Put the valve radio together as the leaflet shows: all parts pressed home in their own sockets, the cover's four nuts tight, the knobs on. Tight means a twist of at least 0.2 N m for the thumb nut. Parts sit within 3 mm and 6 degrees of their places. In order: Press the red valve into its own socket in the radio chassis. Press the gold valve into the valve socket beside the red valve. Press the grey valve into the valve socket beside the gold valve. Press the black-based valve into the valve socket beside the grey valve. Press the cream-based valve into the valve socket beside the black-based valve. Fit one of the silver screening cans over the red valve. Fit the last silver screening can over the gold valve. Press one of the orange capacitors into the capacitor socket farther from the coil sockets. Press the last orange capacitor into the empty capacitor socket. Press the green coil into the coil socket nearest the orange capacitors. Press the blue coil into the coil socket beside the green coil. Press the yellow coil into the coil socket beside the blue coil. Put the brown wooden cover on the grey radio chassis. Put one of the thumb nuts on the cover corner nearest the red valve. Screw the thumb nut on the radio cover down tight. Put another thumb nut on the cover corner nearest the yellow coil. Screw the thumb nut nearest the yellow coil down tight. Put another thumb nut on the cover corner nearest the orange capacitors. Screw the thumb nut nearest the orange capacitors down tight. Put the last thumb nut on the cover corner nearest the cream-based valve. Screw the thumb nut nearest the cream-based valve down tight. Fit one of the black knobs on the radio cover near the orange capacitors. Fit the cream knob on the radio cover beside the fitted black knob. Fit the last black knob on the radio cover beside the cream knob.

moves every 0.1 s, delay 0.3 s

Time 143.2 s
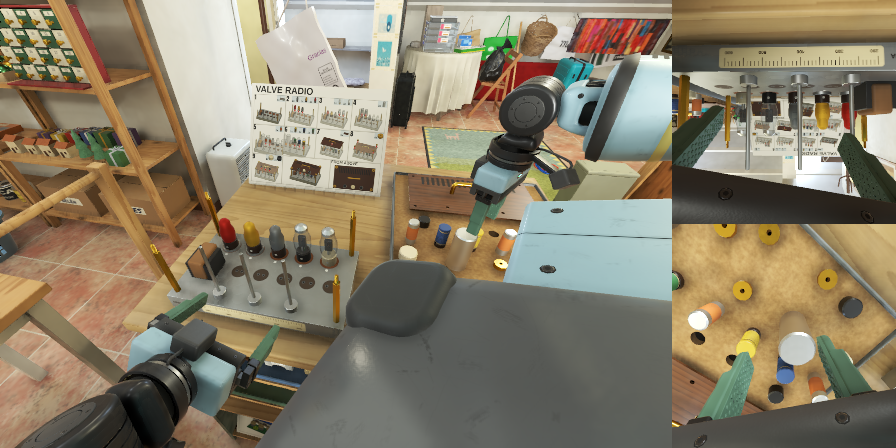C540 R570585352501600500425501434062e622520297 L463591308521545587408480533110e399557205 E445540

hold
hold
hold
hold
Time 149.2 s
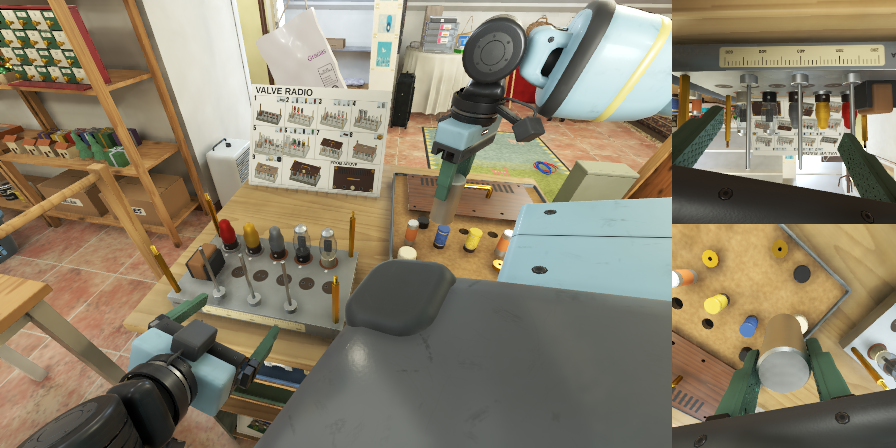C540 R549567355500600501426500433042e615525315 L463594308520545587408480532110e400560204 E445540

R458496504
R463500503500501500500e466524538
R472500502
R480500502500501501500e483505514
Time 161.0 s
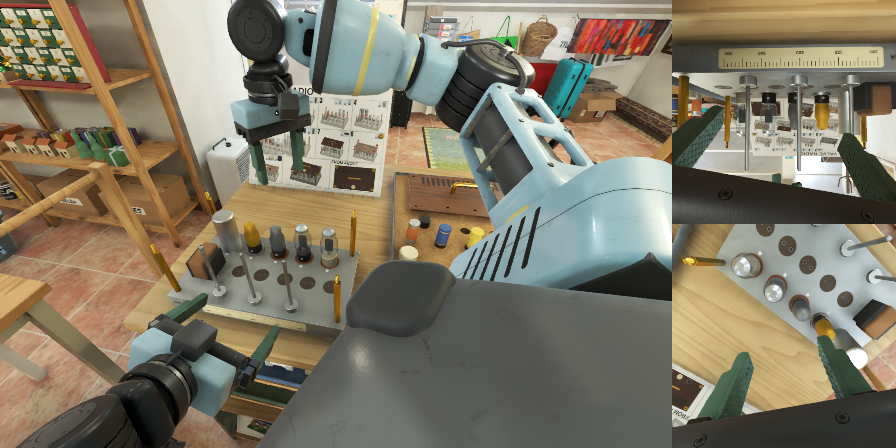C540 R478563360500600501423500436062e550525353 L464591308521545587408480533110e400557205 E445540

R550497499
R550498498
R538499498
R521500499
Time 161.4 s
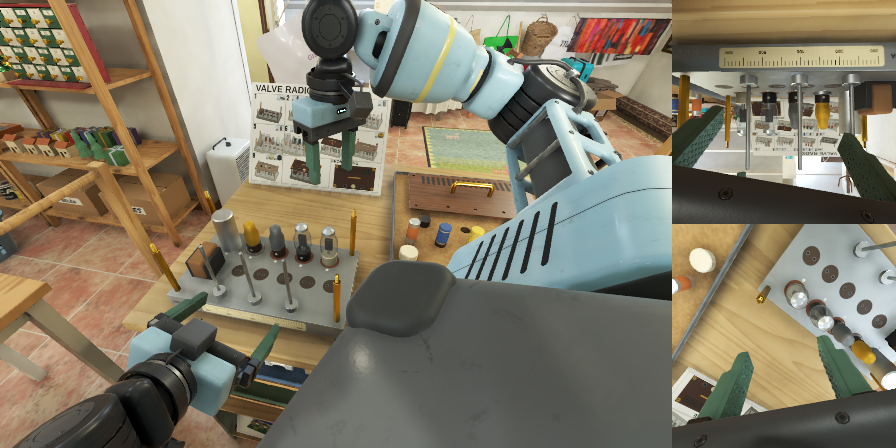C540 R500561358500600501424500435062e571530351 L464590308521545587408480533110e399556205 E445540

R509500499
R506500499
R506499499
R507499500
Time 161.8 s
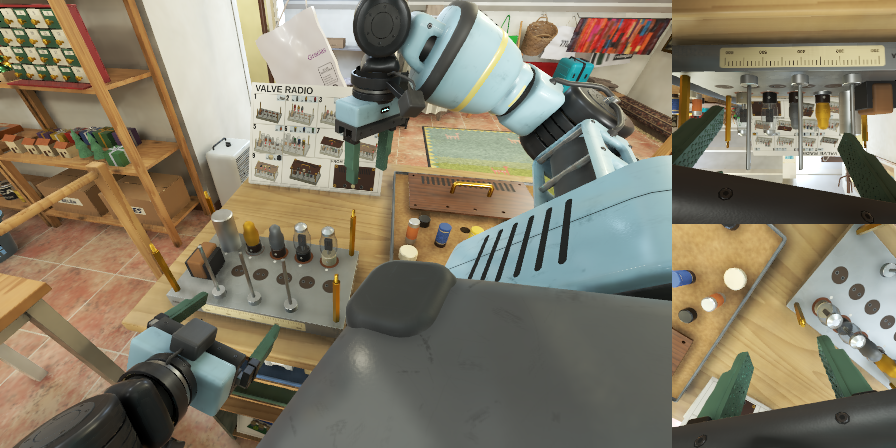C540 R514561358500600501424500435062e583537346 L463590308521545587408480533110e399557205 E445540

R507500500
R506500499
R506500499
R506499499
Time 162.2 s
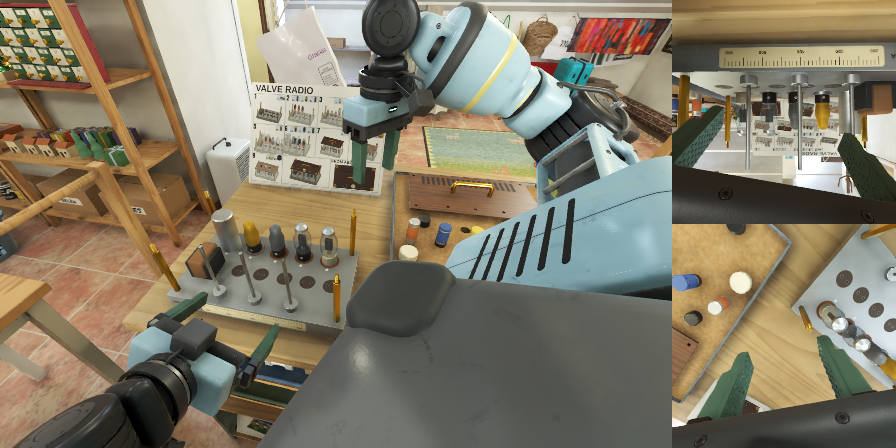C540 R517561358500600501424500435062e585538345 L464590308521545587408480533110e399557205 E445540

R507499500
R507500500
R506501499
R506501499
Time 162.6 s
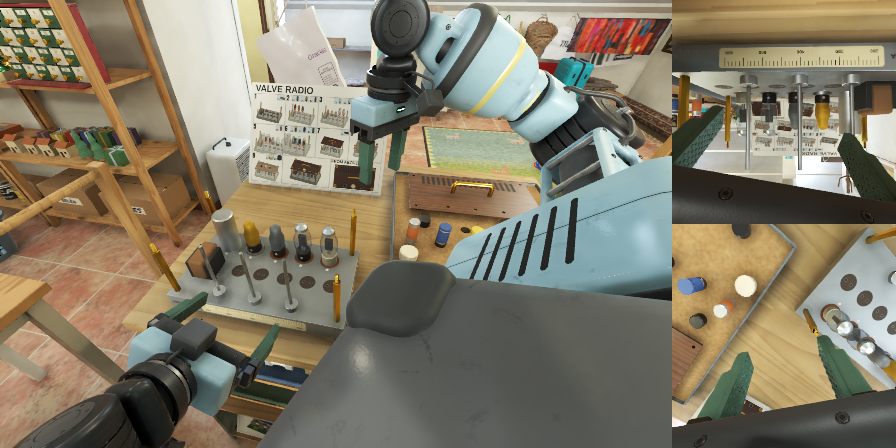C540 R519560357500600501424500435062e587539344 L464590308521545587408480533110e399557205 E445540

R507500499e507499496
R511499499e511497493
R527501497500499500500e524499483 Le500501500
R543504494
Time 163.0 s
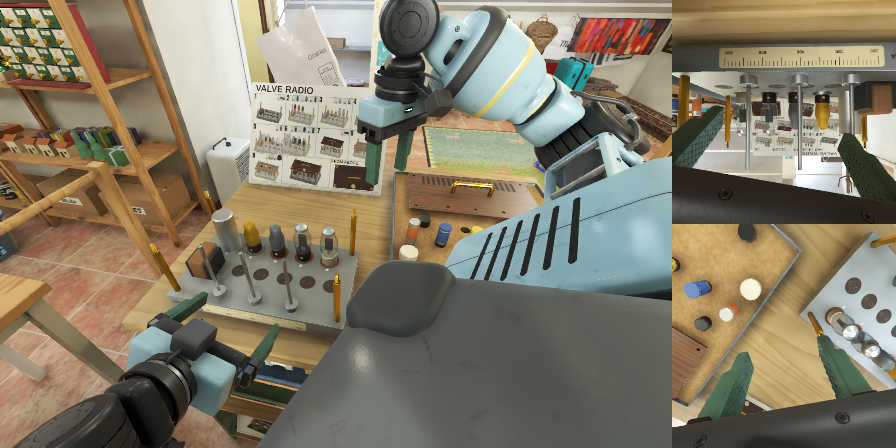C540 R522561357500600501424500435062e589541343 L464590308521545587408480533110e399557205 E445540

R560497491e549500459
R571490489
R572494488e553494444
R559498488
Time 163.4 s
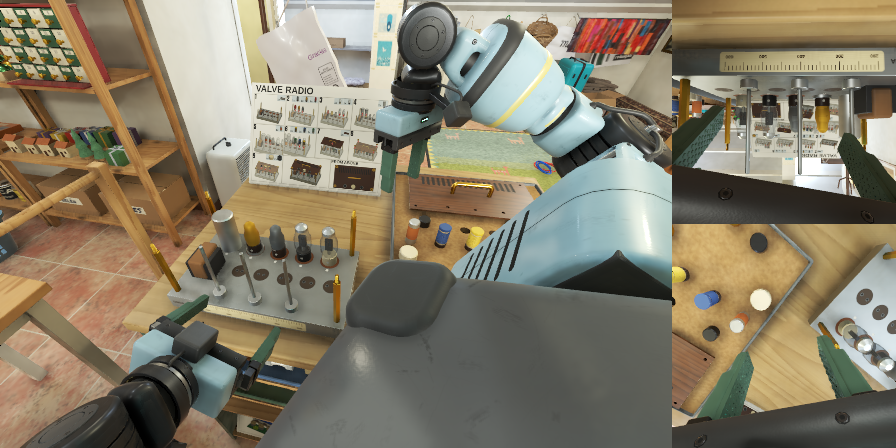C540 R531564356500600499424499435062e595543339 L463591308521545587408480533110e399558204 E445540

R550504490e530503453
R550506489e526502452
R550501487500499499500e522501453
R549499487500499500500e518499453
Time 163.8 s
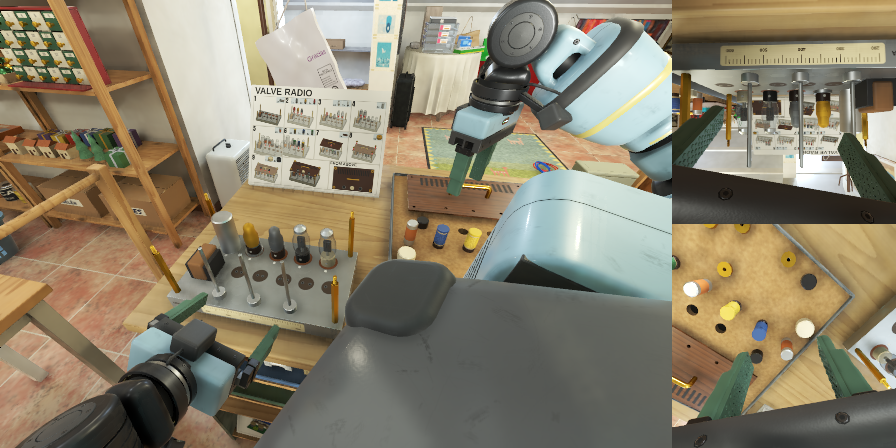C540 R557566353500600501425500434062e615546320 L463594308520545587408480532110e400560205 E445540

R549501488e514500454
R551501489e511500456
R552502489e508498457
R551503489e505497460
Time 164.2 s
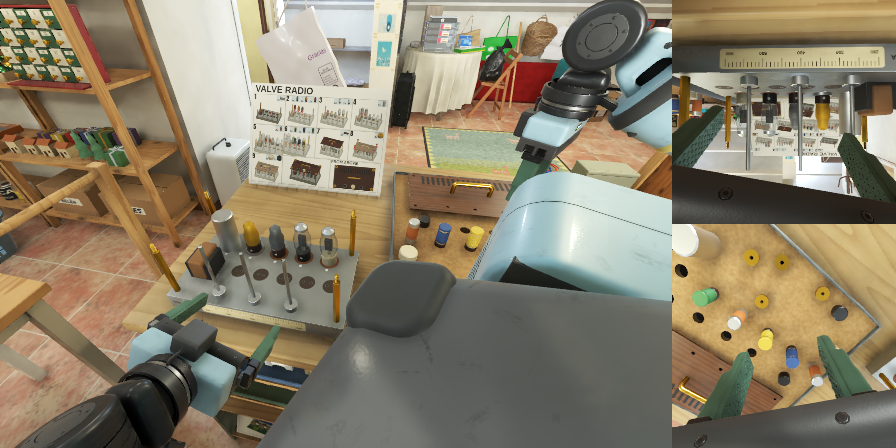C540 R580563346500600501425500434062e625542297 L464591308521545587408480533110e399557205 E445540

R549503490
R546505492
R539515494
R530523496
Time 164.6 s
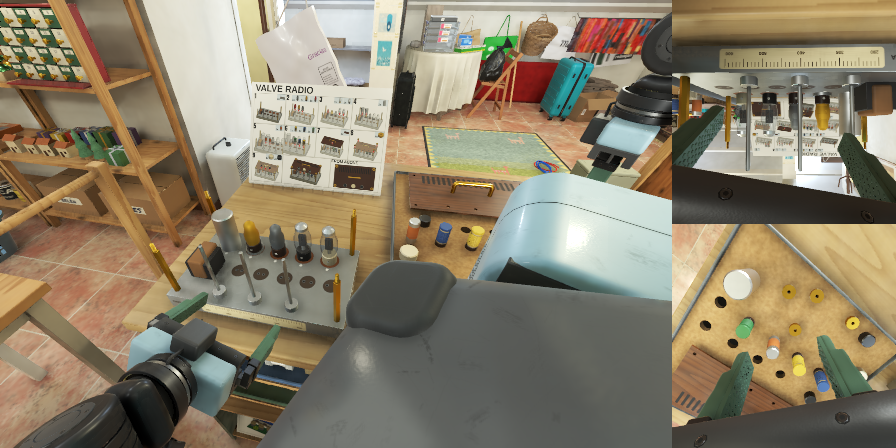C540 R602563341500600500425500434062e629542279 L464590308521545587408480533110e399557204 E445540

R520529497
R511530498
R505526499
R503521500
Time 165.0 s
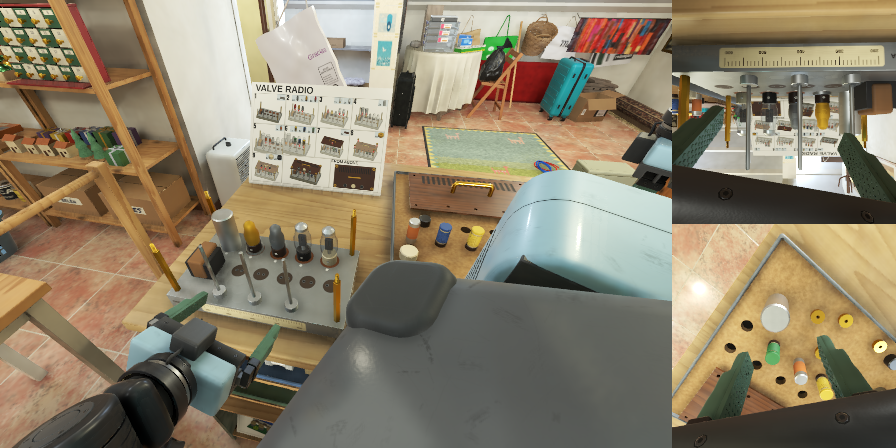C540 R617571338500600500425500434062e629546270 L464590308521545587408480533110e399557205 E445540

R501517500
R500512500
R500506500
hold
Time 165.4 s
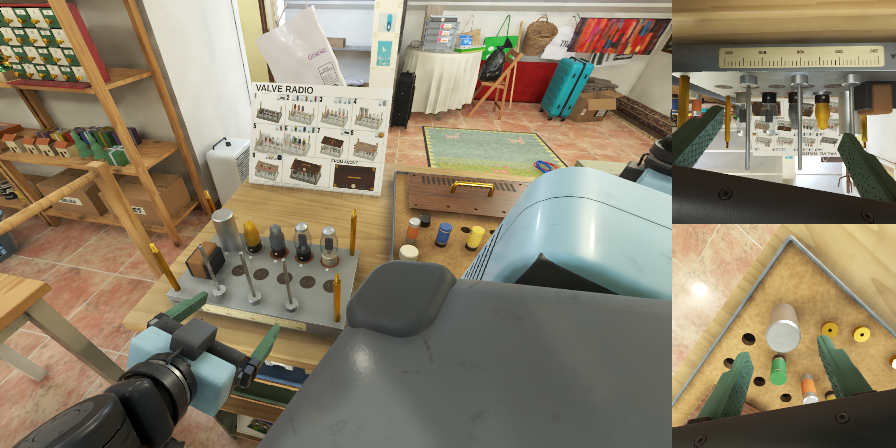C540 R620581338500600500425500434062e629551266 L464590308521545587408480533110e399557204 E445540

hold
R500501500
R499505502
R498510503500499500500
R498514503
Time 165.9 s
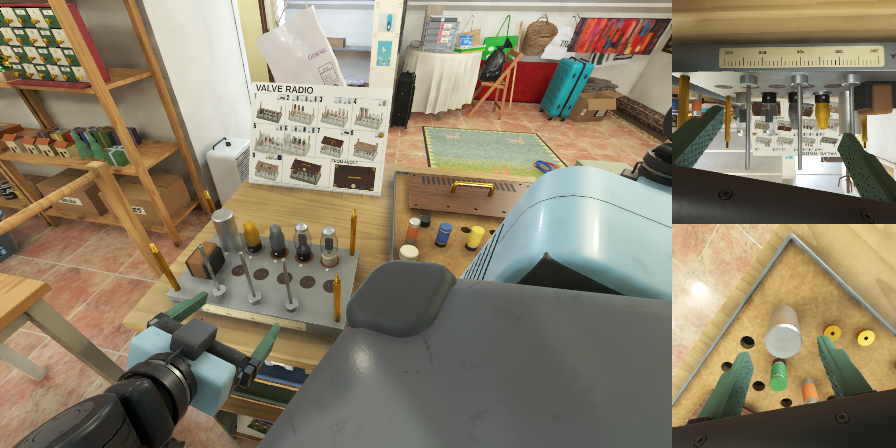C540 R620584338500600500425500434062e629553265 L464590308521545587408480533110e399557204 E445540

R499516501
R499516500
R500516500
R500516500
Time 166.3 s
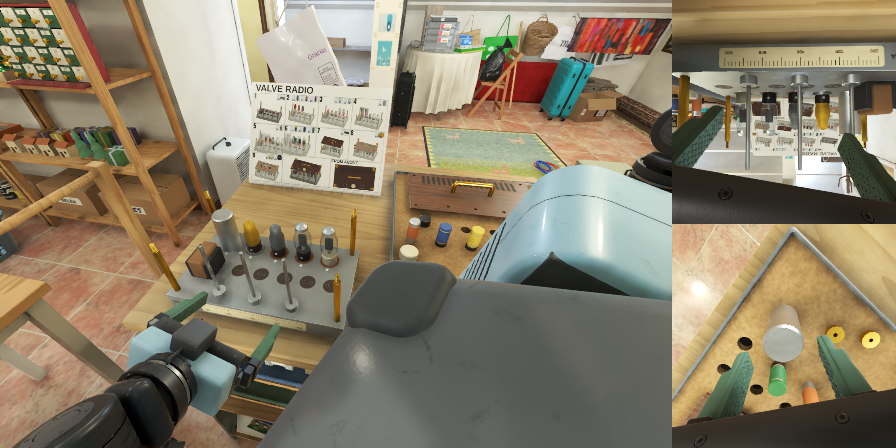C540 R619588339500600500426500433062e629555266 L464590308521545587408480533110e399557204 E445540

R500515500
R500512500
R500509500
R500505500
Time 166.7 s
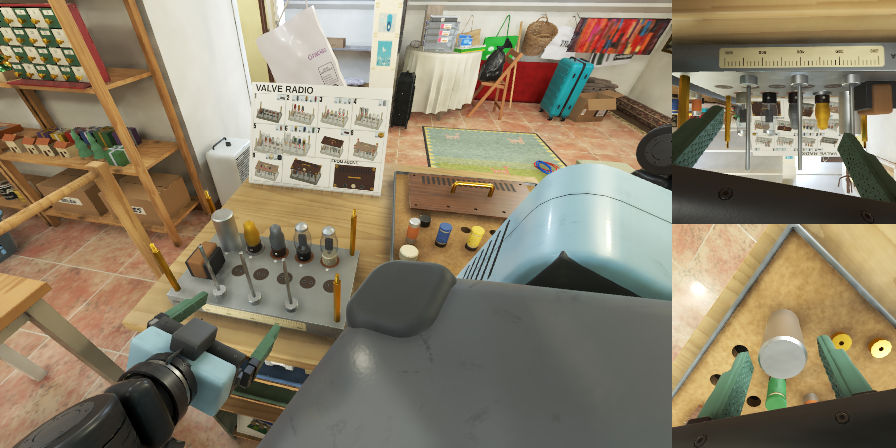C540 R619595339500600500426500433062e628558265 L464590308521545587408480533110e399557205 E445540

hold
hold
R500500500500500500494
hold
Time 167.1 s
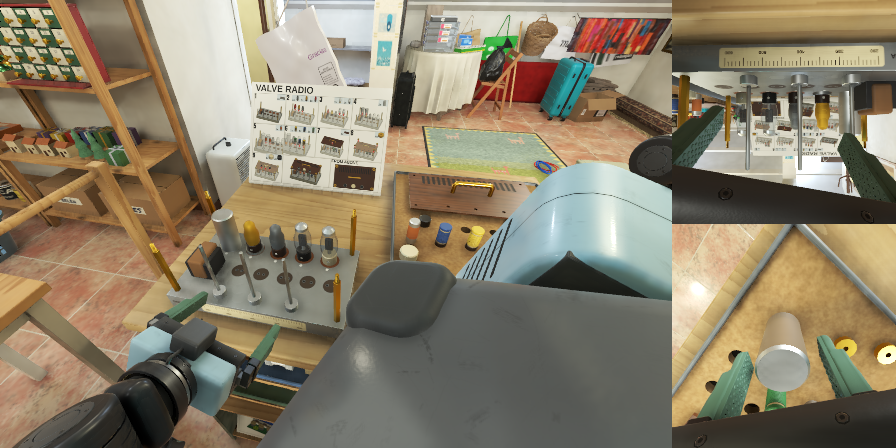C540 R619599339500600500426500433062e628559264 L464590308521545587408480533110e399557204 E445540

R500500500500500500494
hold
R500500500500500500494
hold
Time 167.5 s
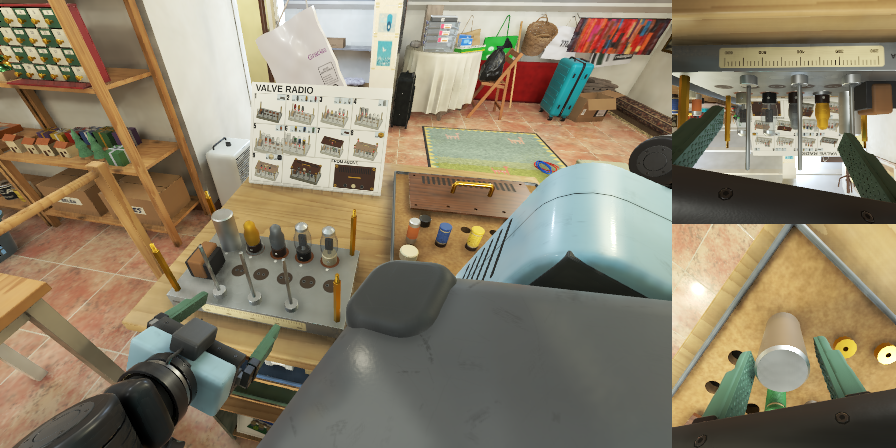C540 R619599339500600500426500433050e628559264 L464590308521545587408480533110e399557204 E445540

R500500500500500500494
hold
hold
hold
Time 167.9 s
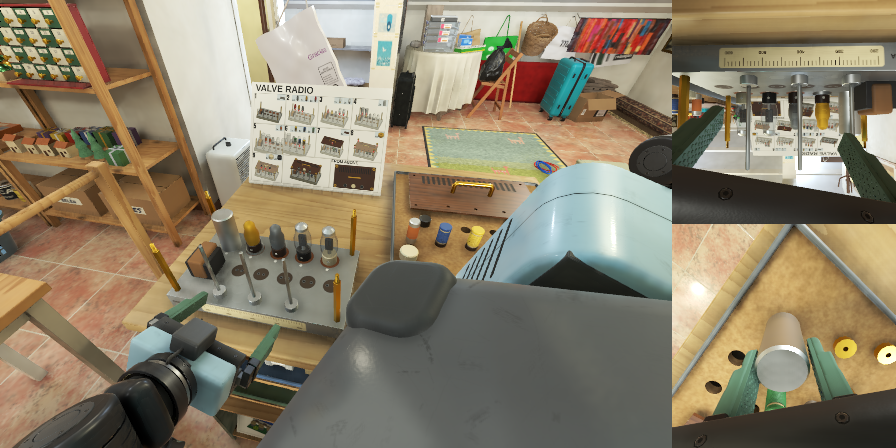C540 R619599339500600500426500433042e628559264 L464590308521545587408480533110e399557204 E445540

R500494500500500500494
R499488499
R499483499
R499480500
R500476500
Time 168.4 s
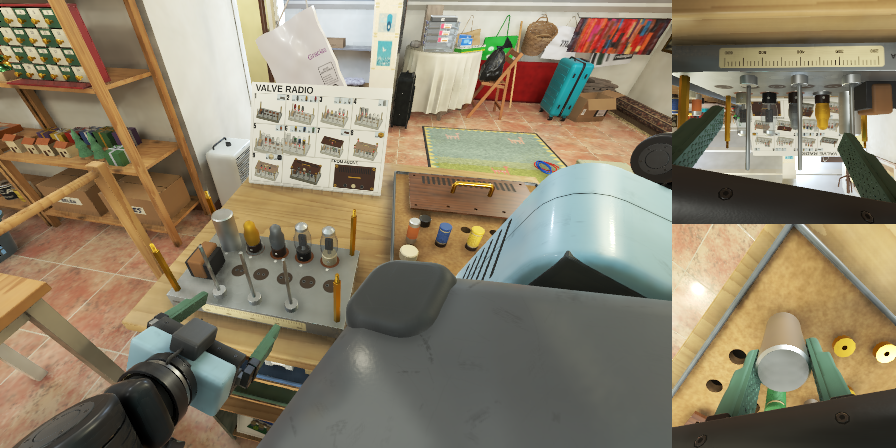C540 R619597339500600500426500433042e628559264 L464590308521545587408480533110e399557204 E445540

R501473500
R499470500
R495469502
R484472506
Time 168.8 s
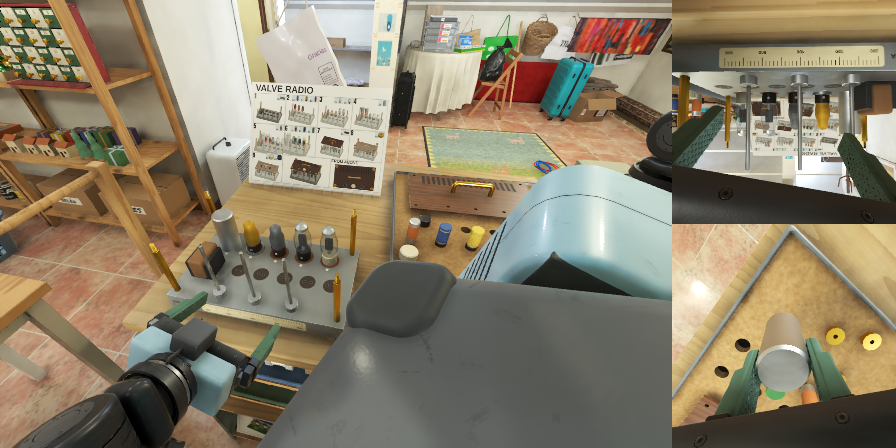C540 R619588339500600500426500433042e628555265 L464590308521545587408480533110e399557204 E445540

R473477511
R463485516
R457492520
R454497521
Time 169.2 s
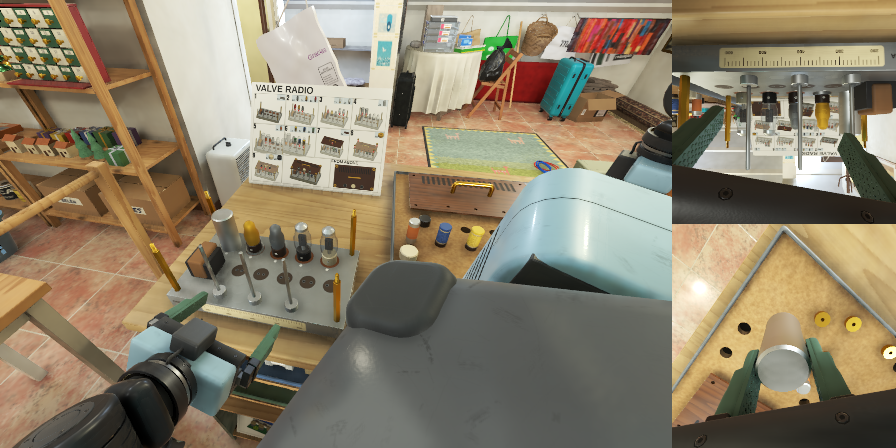C540 R614575341500600501426501433042e629549269 L464590308521545587408480533110e399557205 E445540

R453498520
R454498519500501500500
R455499520
R454501519
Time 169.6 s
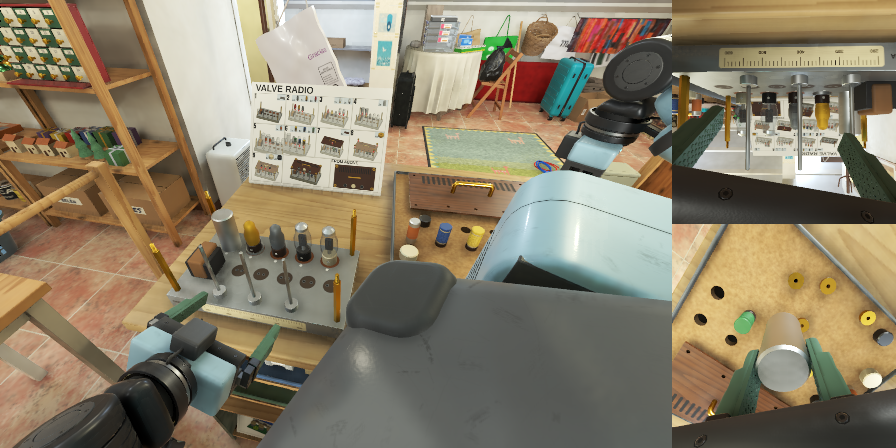C540 R596572349500600500426500433042e629545283 L464590308521545587408480533110e399557205 E445540

R453502519e484503544
R453501519e480508546
R453499520
R454499519e473504543
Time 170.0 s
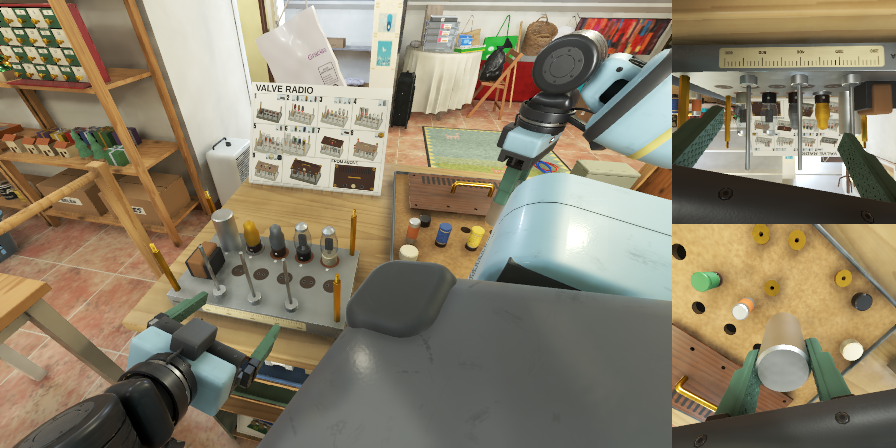C540 R576572357501600500425501434042e625542300 L464590308521545587408480533110e399557205 E445540

R454499517500501501500
R453498514
R452497512
R451496511501500500500
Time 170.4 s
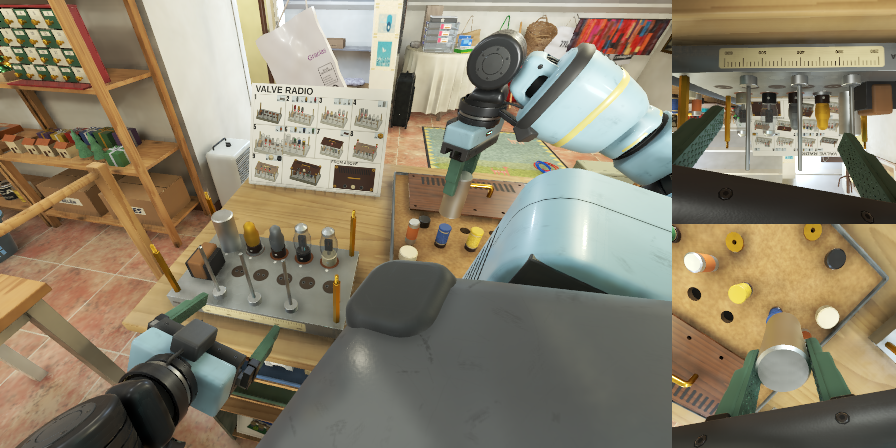C540 R556572365501600500425500434042e614545320 L463591308521545587408480533110e399557204 E445540

R451495510
R451495508
R452495506500501500500
R451496504e462487521
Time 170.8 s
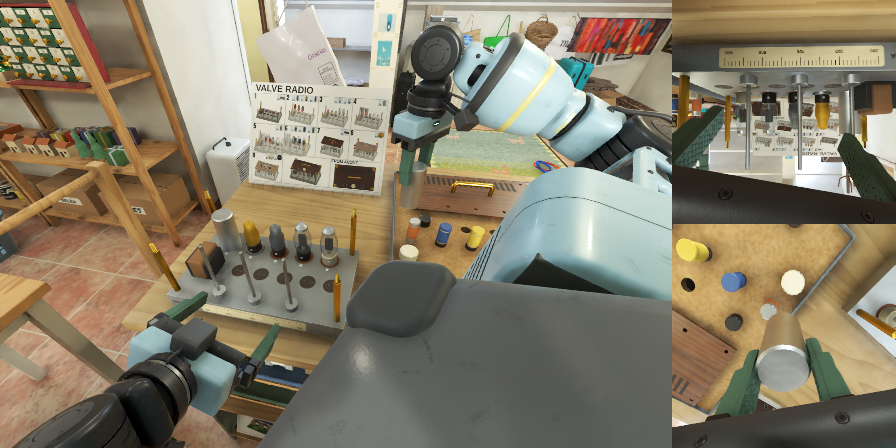C540 R535570370500600500424500435042e601543335 L464590308521545587408480533110e399556205 E445540

R450496502
R449495500e461483516
R450494497e460482513 Le498503501
R450491494
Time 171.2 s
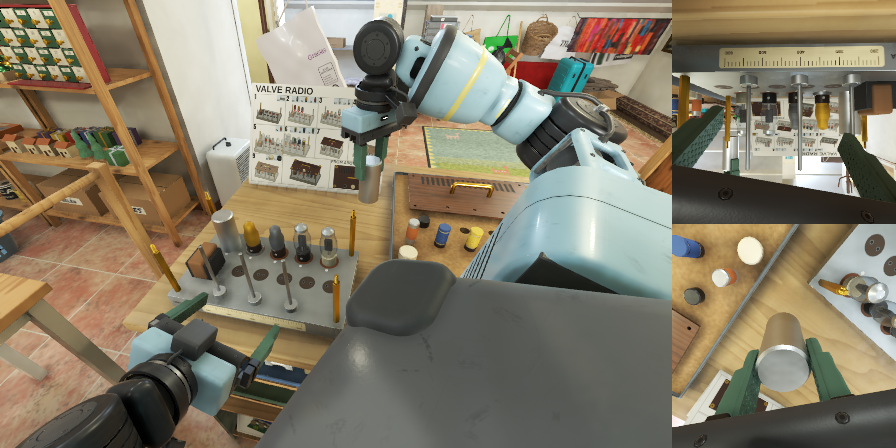C540 R514569373500600500424501435042e584540346 L463590308521545587408479533110e399557205 E445540

R450490491
R451486489501501501500e460478504
R456494490
R458490489
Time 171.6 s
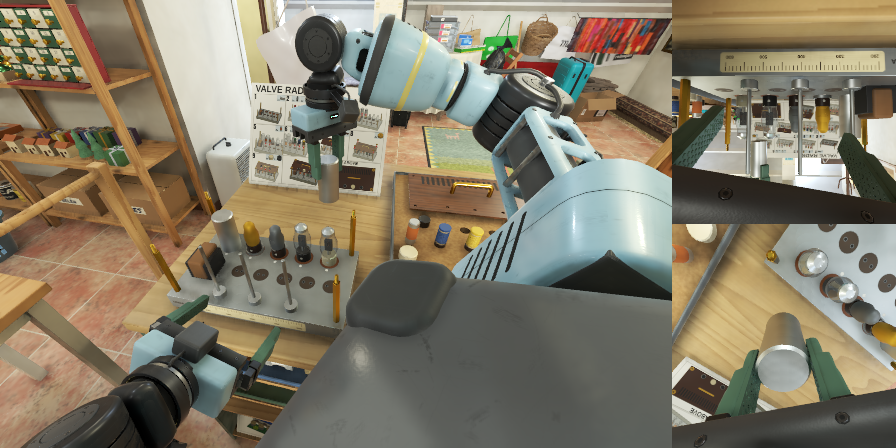C540 R492566371501600500424501435042e566534352 L464591308521545587408480533110e399558204 E445540

R459490485
R460492485
R462494487
R467502489
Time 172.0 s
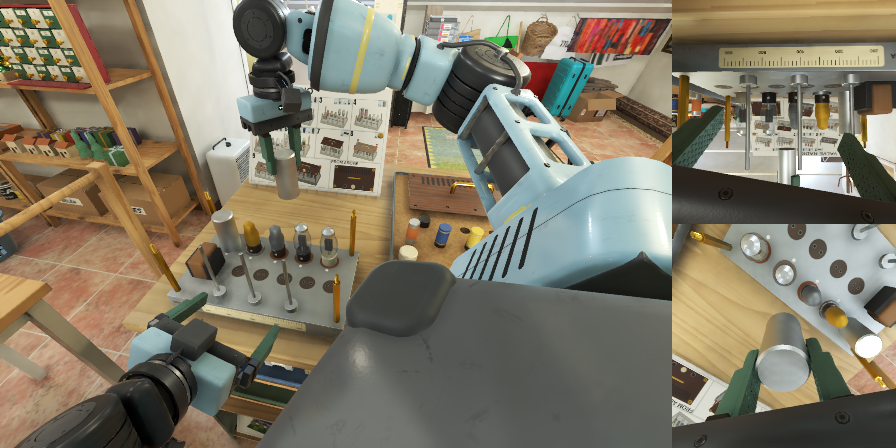C540 R473562366501600500423501436042e549525353 L464591308521545587408480533110e399557205 E445540

R473510491
R483517494
R492520497
R498520499e501511503
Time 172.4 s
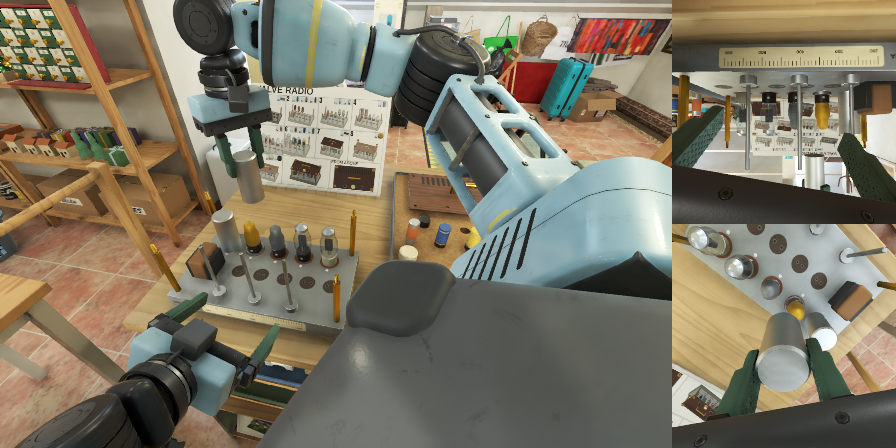C540 R458562361501600500423501436042e534521352 L464591308521545587408480533110e399557205 E445540

R500517500
R500514500
R500510499
R499504499
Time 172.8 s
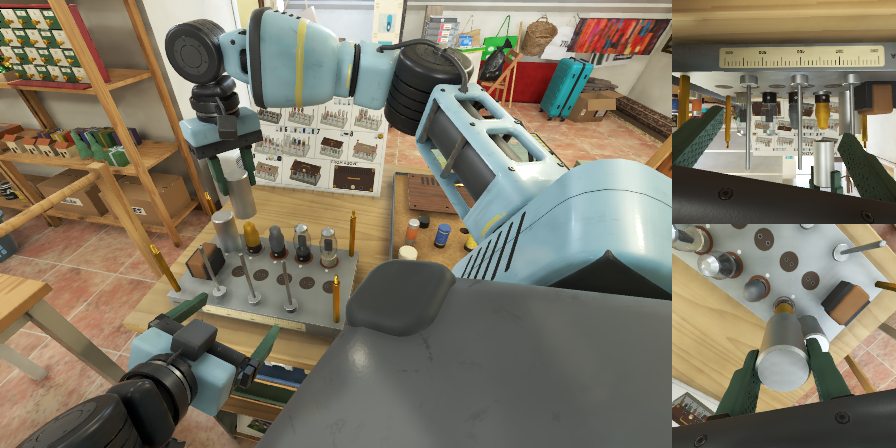C540 R454570360500600500423501436042e530524352 L463591308521545587408480533110e399557205 E445540

hold
hold
hold
R500502499
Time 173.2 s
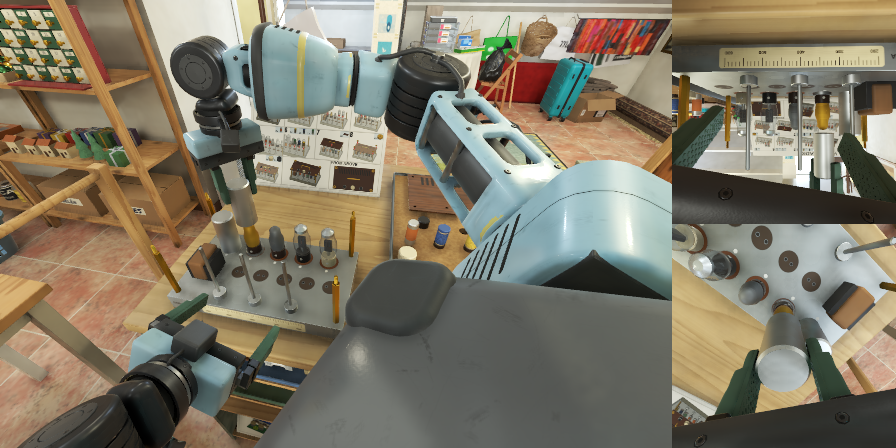C540 R454574360500600501423501436042e530527352 L463592308521545587408480533110e399557205 E445540

R500505499
R501506499
R501506499
R501509499
R500511499
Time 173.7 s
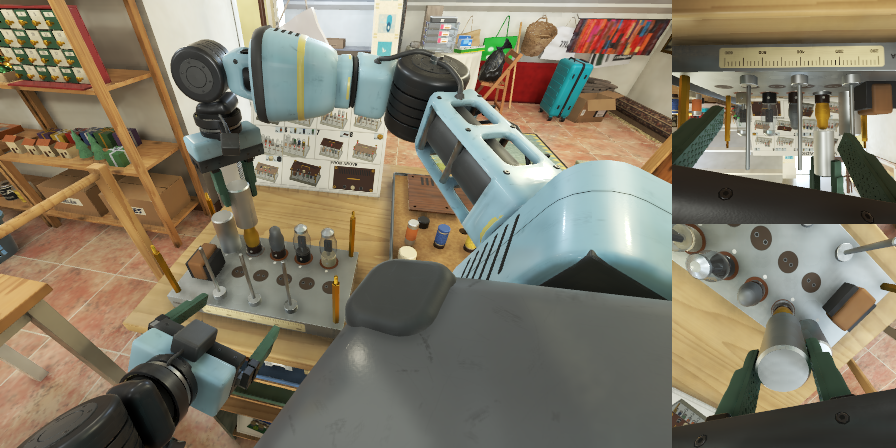C540 R454575359500600501423501436042e530527352 L463592308521545587408480533110e399557205 E445540

R500512500
R501511500
R501512500
R500512500
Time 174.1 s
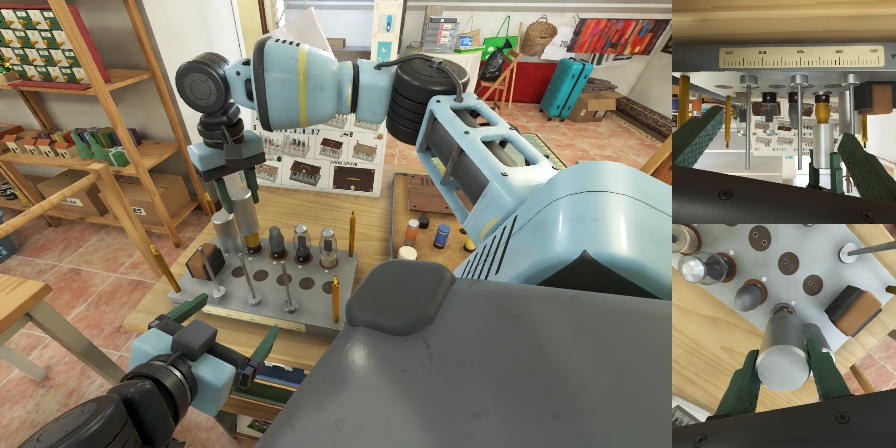C540 R454579359500600500423501436042e531528353 L463592308521545587408480533110e399557205 E445540

R499513500
R499512499
R500512499e501508501
R501512500
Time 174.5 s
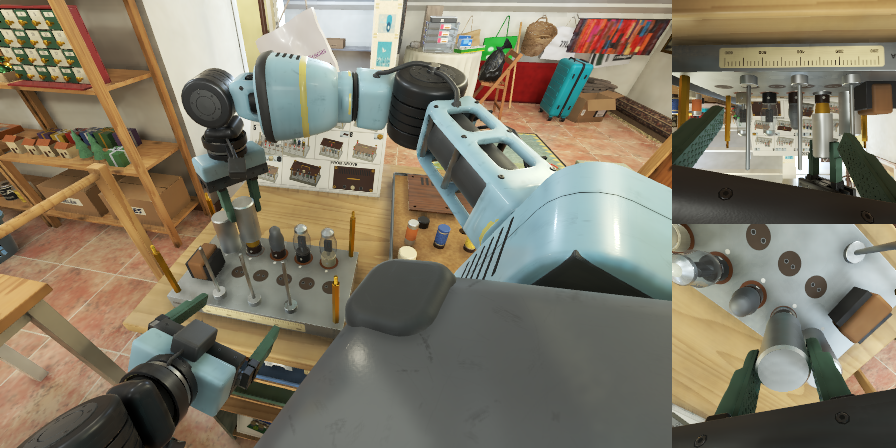C540 R454584359500600500423501436042e531530353 L463592308521545587408480533110e399557205 E445540

R501509500
R500506500
R499504500e500495499
R500505500
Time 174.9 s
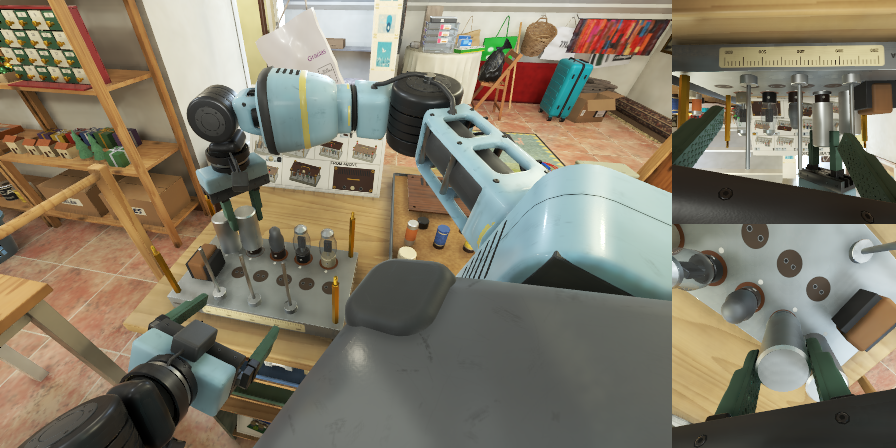C540 R454593359500600500424501435042e531536355 L463594308520545587408480532110e400560204 E445540

hold
hold
hold
hold
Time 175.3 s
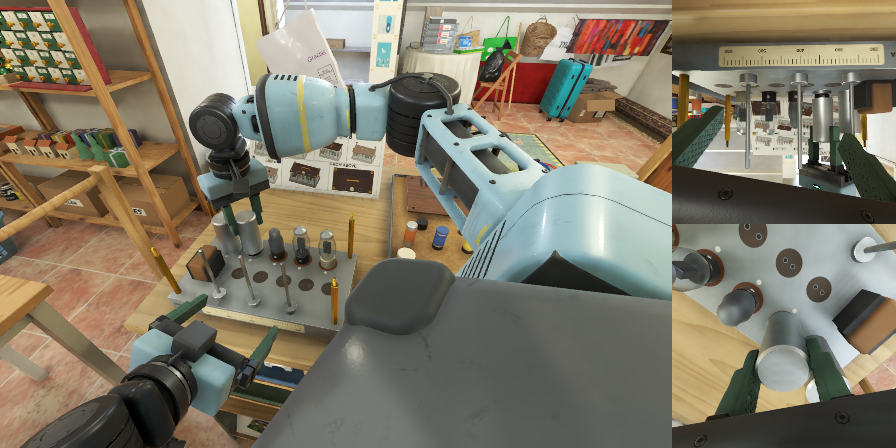C540 R453596359500600501424501435042e530536355 L463595309520545587408480532110e400561204 E445540

hold
R499502501
R499503502e499497499
R499503502
hold
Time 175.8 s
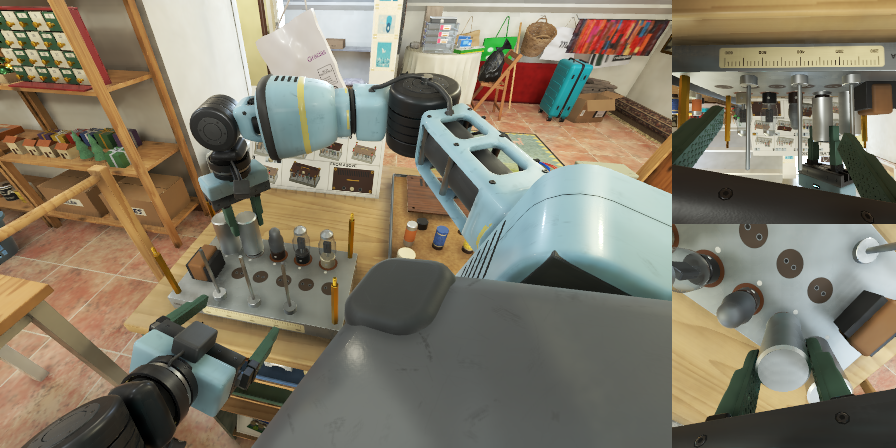C540 R454596359500600500424501435042e530536355 L463595308520545587408480532110e400561204 E445540

hold
hold
hold
hold
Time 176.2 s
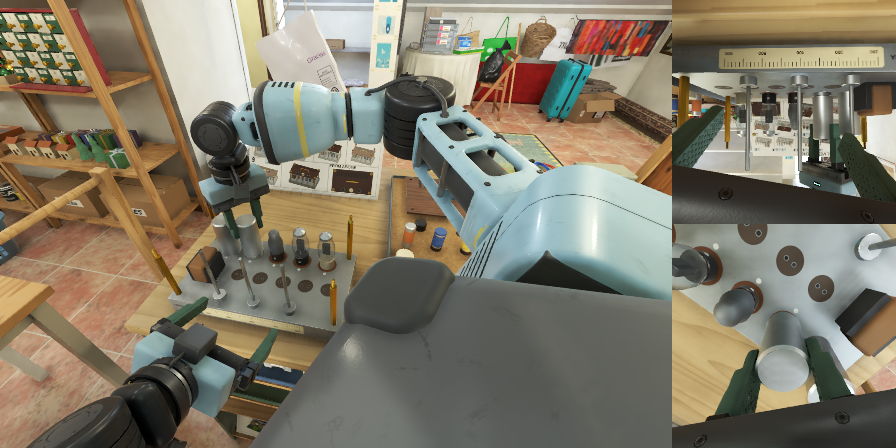C540 R455599359501600500423501436042e531538352 L464598307521545587408480533110e400563204 E445540

hold
R500500499
R501501499e501495499
R501502499
R500502500
Re500498500
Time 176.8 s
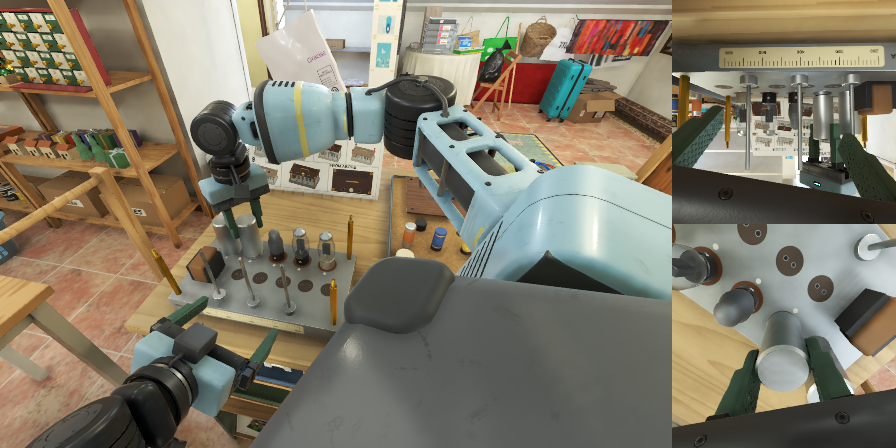C540 R455599358500600500423501436042e531538352 L464598307521545587408480533110e400563204 E445540

hold
hold
hold
hold
